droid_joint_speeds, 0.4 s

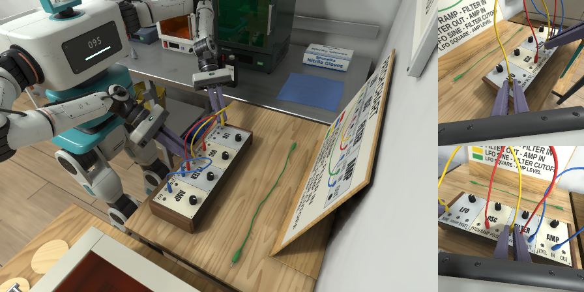R joints 96 37 -110 128 32 -73 96, 514 -84 94, 75 15 -65, 19 -98 0, 10. L joints 94 60 -108 121 58 -30 33, 519 111 96, 55 -55 -63, -71 -70 0, 10. Torso joints 361. Base. Camera 880 -517 657, -37 62 -69, 88 48 -4

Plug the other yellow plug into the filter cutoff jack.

[-0.03, -0.01, -0.01, -0.02, -0.03, 0.01, 0.01, 1.00, -0.03, -0.01, 0.00, -0.02, -0.03, 0.01, 0.01, 1.00, 0.000, 0.000, 0.000, 0.000]
